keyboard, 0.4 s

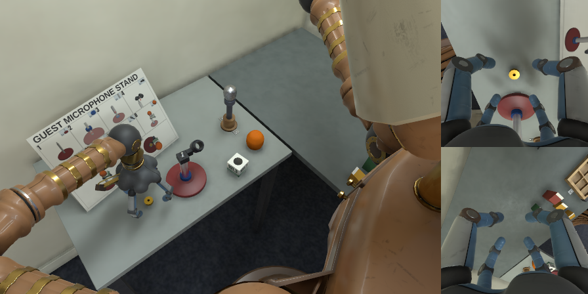R 671 705 790, 0 100 0, -86 0 -51, 70, tips 0 -45 179, 45 0 179, 0 45 179, -45 0 179. L -239 912 493, 1 100 0, -98 1 21, 107, tips 0 64 179, 67 0 179, 0 -63 179, -67 0 179. Camera 973, 0 80 60, 100 0 0

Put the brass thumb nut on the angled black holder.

L> a1 f17 s1 x21 thumb 0 -12 0 index -11 0 0 middle 0 12 0 ring 11 0 0
